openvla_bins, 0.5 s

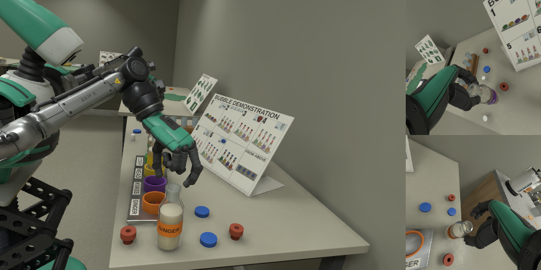R -62 87 553, -12 95 30, 95 20 -23, 50, tips 15 14 124, 24 80 125, 6 79 125, -10 40 66, -21 39 60. L -215 -138 1151, -12 94 31, -68 15 -72, 24, tips 14 -26 124, 25 -64 126, 7 -66 125, -10 -42 56, -22 -42 51. Base. Camera 1231, 12 -95 -30

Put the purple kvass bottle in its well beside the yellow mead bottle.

128 128 128 128 128 128 133 128 128 128 128 128 128 128 128 128 128 128 128 128 128 128 113 147 34 121 182 146 25 129 128 128 128 129 127 128 128 128 128 127 127 128 128 128 128 128 128
